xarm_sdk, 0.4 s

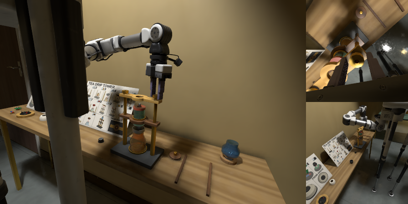R 471 -227 301, 0 0 -100, -64 -77 0, 40. Base. Camera -72 -369 432, 92 26 -28, 29 -96 6
arm.set_servo_cartesian([471.4, -227.1, 300.6, -179.9, -0.1, -39.9])
arm.set_gripper_position(311)
base.move(0.0, 0.0, 0.0)

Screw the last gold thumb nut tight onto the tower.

arm.set_servo_cartesian([471.5, -226.9, 300.7, -179.9, -0.1, -39.8])
arm.set_gripper_position(226)
